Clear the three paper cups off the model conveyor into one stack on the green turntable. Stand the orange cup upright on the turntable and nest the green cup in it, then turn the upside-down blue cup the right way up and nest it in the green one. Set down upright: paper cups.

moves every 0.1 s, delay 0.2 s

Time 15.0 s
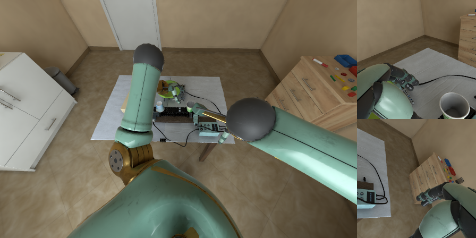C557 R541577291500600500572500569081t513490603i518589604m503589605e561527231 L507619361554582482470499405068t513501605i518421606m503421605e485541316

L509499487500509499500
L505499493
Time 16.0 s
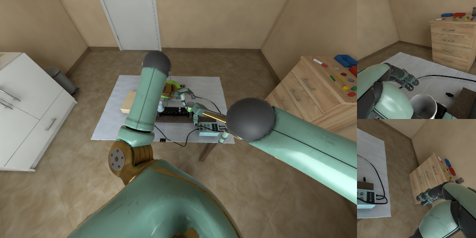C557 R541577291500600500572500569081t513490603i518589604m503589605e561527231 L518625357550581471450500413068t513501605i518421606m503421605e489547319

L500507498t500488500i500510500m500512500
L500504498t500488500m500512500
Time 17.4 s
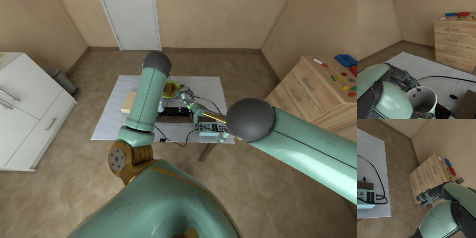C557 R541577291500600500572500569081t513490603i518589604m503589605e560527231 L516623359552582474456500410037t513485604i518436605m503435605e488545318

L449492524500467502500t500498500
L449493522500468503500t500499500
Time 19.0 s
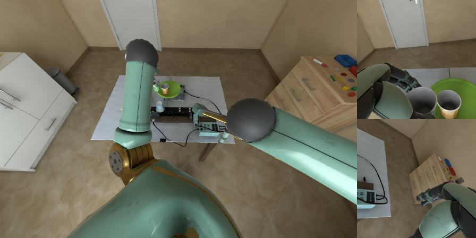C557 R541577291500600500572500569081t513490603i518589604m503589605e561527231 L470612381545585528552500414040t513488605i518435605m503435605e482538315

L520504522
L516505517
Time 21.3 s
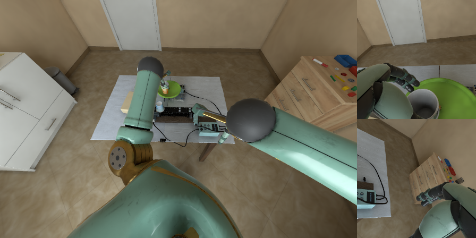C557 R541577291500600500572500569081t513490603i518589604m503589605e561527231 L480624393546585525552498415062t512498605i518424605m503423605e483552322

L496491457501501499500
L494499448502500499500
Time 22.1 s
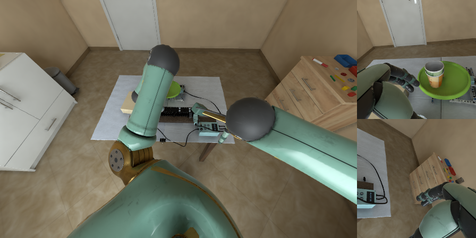C557 R541577291500600500572500569081t513490603i518589604m503589605e561527232 L476618360548583528551500414063t513498605i518424605m503423605e494540313

L498502483
L499501490
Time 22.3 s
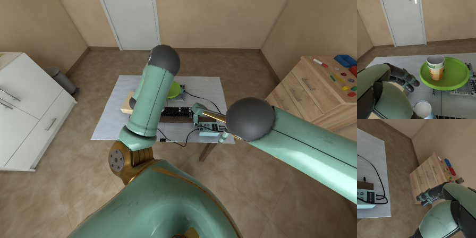C557 R541577291500600500572500569081t513490603i518589604m503589605e561527232 L476619354548583529551500414063t513498605i518424605m503423605e494540313

L500500496500501500500
hold
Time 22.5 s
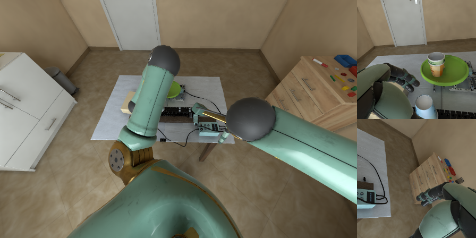C557 R541577291500600500572500569081t513490603i518589604m503589605e561527232 L476619351548583529551500414063t513498605i518424605m503423605e494540313

hold
hold
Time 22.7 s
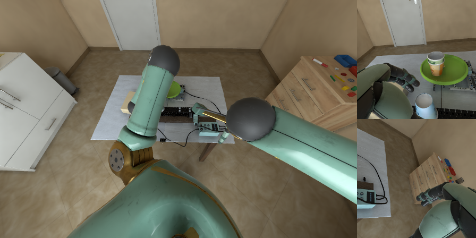C557 R541577291500600500572500569081t513490603i518589604m503589605e561528232 L476619351548583529551500414063t513498605i518424605m503423605e494540313

hold
L498509510
L497518521
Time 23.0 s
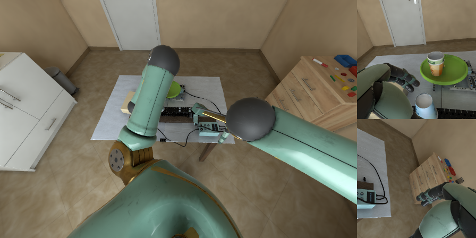C557 R541577291500600500572500569081t513490603i518589604m503589605e561527231 L476619351548583528551500414063t513498605i518424605m503423605e494540313

L497521518
L498519510
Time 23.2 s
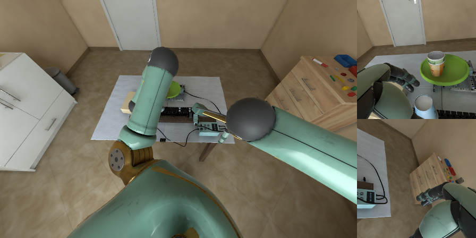C557 R541577291500600500572500569081t513490603i518589604m503589605e561528232 L475622355548583528551500414063t513498605i518424605m503423605e493542315

L499515503
L500511499t500497500i500504500m500504500
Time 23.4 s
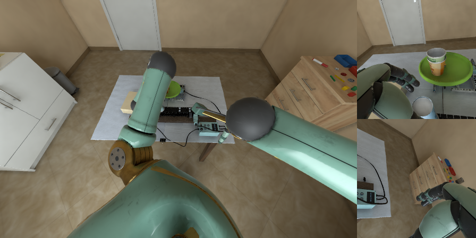C557 R541577291500600500572500569081t513490603i518589604m503589605e561527231 L475626358548583528551500414063t513498605i518424605m503423605e492546317

L500507497t500489500i500511500m500512500
L500504498t500489500i500511500m500512500
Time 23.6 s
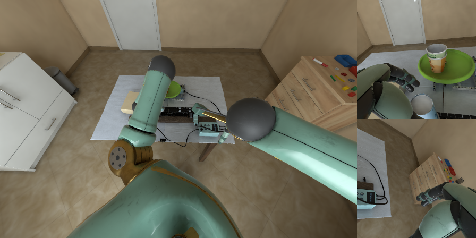C557 R541577291500600500572500569081t513490603i518589604m503589605e561527231 L475630359548583528551500414062t513498605i518424605m503423605e491549319

Lt500490500i500510500m500507500
Lt500497500m500505500
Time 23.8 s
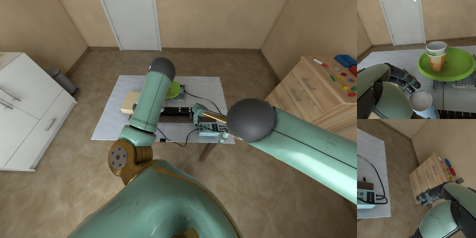C557 R541577291500600500572500569081t513490603i518589604m503589605e561527231 L474631359548583528551500414049t513492605i518431606m503431605e491551320

Lt500497500
L500499498i499503500m500501500
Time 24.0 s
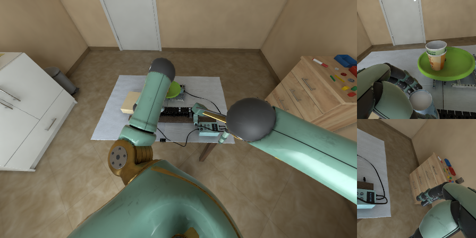C557 R541577291500600500572500569081t513490603i518589604m503589605e561527231 L475631359548583528551500414039t513487605i518436606m503435605e491551320

L500497498t501487498i499509498m500504499
L500493498t500497500i500501500m500501500
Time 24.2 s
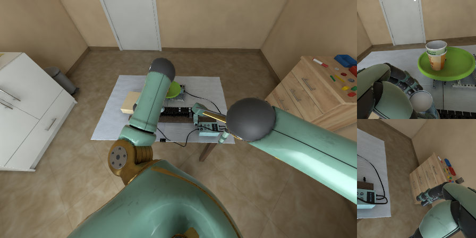C557 R541577291500600500572500569081t513490603i518589604m503589605e561527231 L474631359548583528551500414036t513486605i518438606m503437605e491551320

L500485498t500493499i500505499m500503499
L500478498t500491498i500506499m501504499e503484491
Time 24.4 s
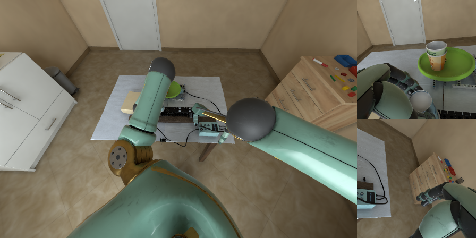C557 R541577291500600500572500569081t513490603i518589604m503589605e561527231 L474631359548583528551500414032t513483605i517440605m503438605e491551320

L500474499t500494499i500505499m501503500e504481488
L500475499m500503500
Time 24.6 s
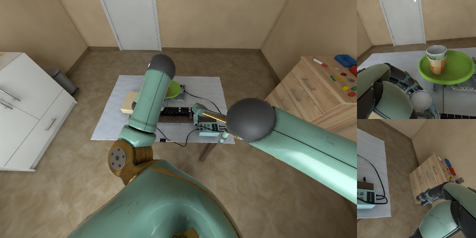C557 R541577291500600500572500569081t513490603i518589604m503589605e561527231 L474627359548583528551500414032t513483605i518441605m503438605e491548319

L500484499t500497500i500503500
Lt500498500i500502500
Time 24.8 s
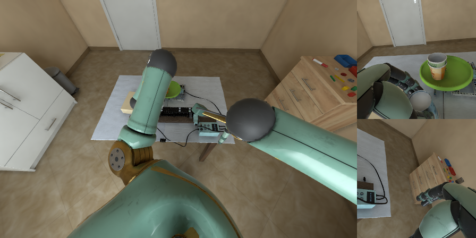C557 R541577291500600500572500569081t513490603i518589604m503589605e561527231 L475621359548583528551500414031t513483604i518441605m504439605e492544316

Lm500501500
Lt501498500i500501500
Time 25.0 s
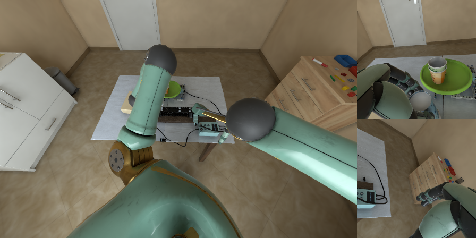C557 R541577291500600500572500569081t513490603i518589604m503589605e561527232 L474618359548583528551500414031t512483605i518441605m503439605e492540314

hold
Lt500499500
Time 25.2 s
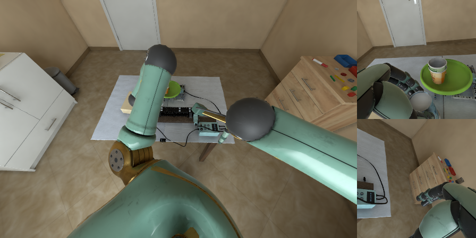C557 R541577291500600500572500569081t513490603i518589604m503589605e561528232 L474618359548583528551500414031t512484605i518442605m503439605e492540314

R500505501503501503500t500508501i500492501m500492500 L505496497499500499500
R500513508507502508500t500512501i500488501m500488500 L513489495498499499500i500500499
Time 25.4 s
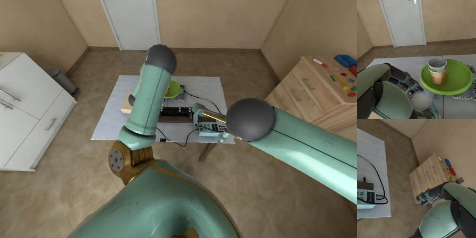C557 R541577291500600500572500569081t513490603i518589604m503589605e561528231 L475619359548583528551500414031t513484605i518441606m503439605e492540314

R500522517513503515500t500507501i500494501m500489500 L526486493495498499500
R500531526519504522500t500505500i500496500m500495500 L540487491491498499500
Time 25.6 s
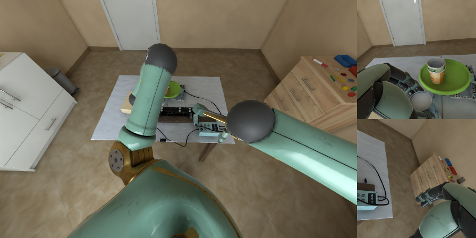C557 R541579293496600503573501569077t513494604i518584605m503585605e562528231 L476617359549583527551499414031t513484605i518441606m503439605e493539313

R501534531522505525500t500504500m500499500 L549489488489498498500
R501531533522506526500t501516500i500489500m500497500 L551490487489498498500
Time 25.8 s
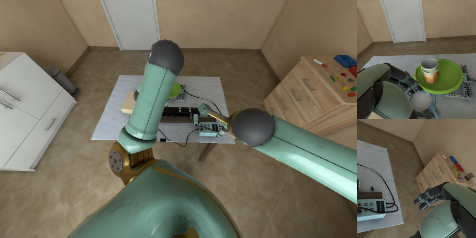C557 R541584298483598514574503567067t513499605i518580606m503578605e565530232 L483614357549584524553494415032t513484605i518441605m503439605e497535308

R500526533521505525500t500503500i500499500m500498500 L549490486489497498500i500501501
R500521531519504523500t500497500m500499500 L546490485489497498500
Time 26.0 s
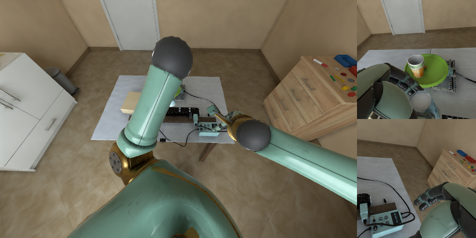C557 R540592306466589530576507565062t513502605i518577606m503577605e570536235 L494612355550585518554486417032t513484605i518441605m503439605e499530300

R500517529518504520500m500501500 L543489485489498498500
R501513527516505518500 L539489485489498497500
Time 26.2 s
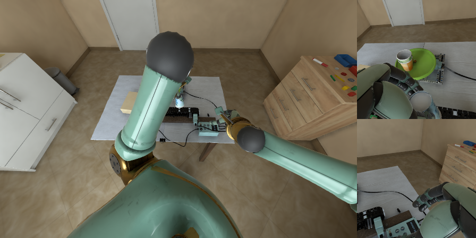C557 R539597314451576544576512564054t513508605i518574606m503576605e574543237 L505610352550586512556479420032t513484605i518441605m503439606e499526294

R502510523514504516500 L535490486491498497500
R502508519512503513500 L530492487492499498500t500499500e490501510
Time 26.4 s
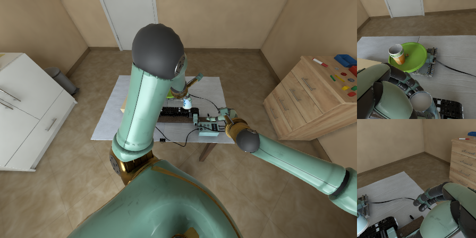C557 R539600321443562554576516563060t513503605i518576606m503576605e577552240 L514608349551586506557472423032t513484605i518441606m503439606e495524292

R503505515509503510500 L523494489493500498500
R502504510507502507500 L516495492495499498500
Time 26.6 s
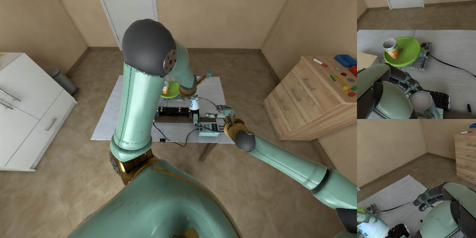C557 R539601326438550560576519563061t513503605i518576606m503577605e579561241 L522606346552585502558466426032t513484605i518441606m503439606e492522292

R500502505505501505500 L510497494497499499500
hold
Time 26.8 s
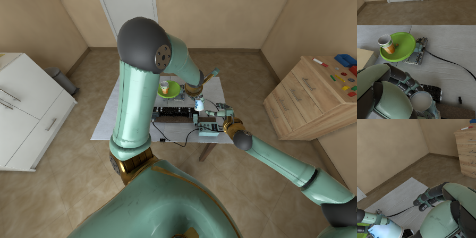C557 R539602330435542564575521563061t513502605i518576606m503577605e579567242 L527604344553585498558462428032t513484605i518441606m503439605e490523293

hold
hold
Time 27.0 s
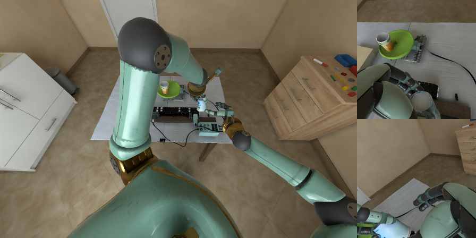C557 R539603331434538565575521563061t513502605i518576606m503577605e580571242 L529604343553585497558460429032t513484605i518441606m503439605e490523294

R500500499
hold
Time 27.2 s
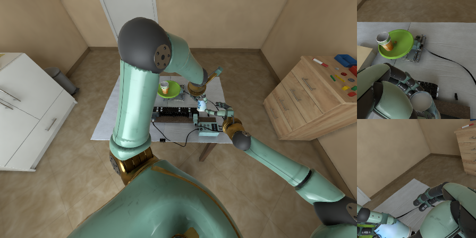C557 R539602331435538566575521563061t513502605i518576606m503577605e580571243 L528604343554584497558460429032t513484605i518441606m503439605e490523294

hold
hold
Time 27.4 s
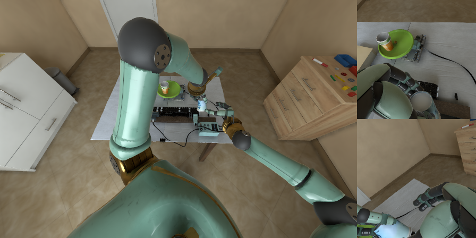C557 R540602331435538566575521563061t513502605i518576606m503577605e580571243 L528604343554584497558460429032t513484605i518441606m503439606e490523294

hold
R500499496
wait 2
